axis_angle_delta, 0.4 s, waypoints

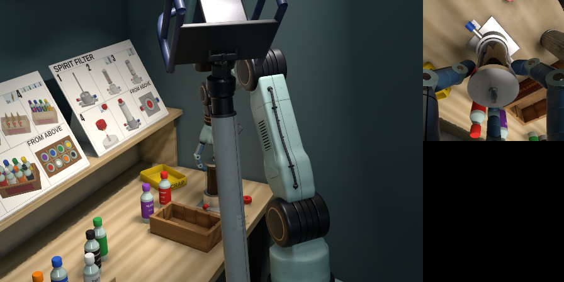R 464 -69 146, 0 0 -100, -76 65 0, 51, tips 0 -34 146, 29 16 146, -29 18 146. Base. Camera -851 728 871, 79 -47 -38, -52 -86 -1

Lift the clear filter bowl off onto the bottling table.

position: 0.0 0.0 5.6; gripper: 3.7; thumb: 0.0 1.7 -0.6; index: -1.9 -1.1 -0.8; middle: 2.2 -1.3 -0.9
base: 0.0 0.0 0.0
